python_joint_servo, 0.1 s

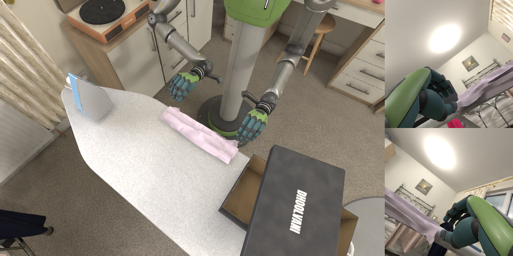R joints 32 33 -88 105 -68 -89 105, 507 -102 900, 90 -10 -42, 42 -5 91, 16, tips 15 31 124, 21 62 126, 4 62 125, -13 62 122, -28 64 109. L joints -13 1 0 104 -23 14 26, 538 196 899, 91 -10 -40, -40 3 -92, 16, tips 15 -31 124, 21 -62 125, 4 -63 125, -12 -62 122, -27 -65 109. Camera 900 217 1588, -39 -25 -89, -51 86 -2
right.servo_j([0.566, 0.576, -1.543, 1.834, -1.194, -1.549, 1.832])
right.gripper.move(0.016)
right.move_thumb(0.015, 0.031, 0.124)
right.move_index(0.021, 0.062, 0.126)
right.move_middle(0.004, 0.062, 0.125)
right.move_ring(-0.013, 0.062, 0.122)
right.move_little(-0.028, 0.064, 0.109)
left.servo_j([-0.227, 0.020, 0.007, 1.818, -0.404, 0.237, 0.449])
left.gripper.move(0.016)
left.move_thumb(0.015, -0.031, 0.124)
left.move_index(0.021, -0.062, 0.125)
left.move_middle(0.004, -0.063, 0.125)
left.move_ring(-0.012, -0.062, 0.122)
left.move_little(-0.027, -0.065, 0.109)

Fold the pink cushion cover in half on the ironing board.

right.servo_j([0.563, 0.576, -1.544, 1.836, -1.198, -1.552, 1.830])
right.move_thumb(0.015, 0.031, 0.125)
right.move_ring(-0.013, 0.063, 0.122)
left.servo_j([-0.231, 0.020, 0.008, 1.818, -0.403, 0.241, 0.449])
left.gripper.move(0.017)
left.move_index(0.021, -0.062, 0.126)
left.move_middle(0.004, -0.062, 0.125)
left.move_ring(-0.012, -0.063, 0.122)
left.move_little(-0.028, -0.065, 0.109)
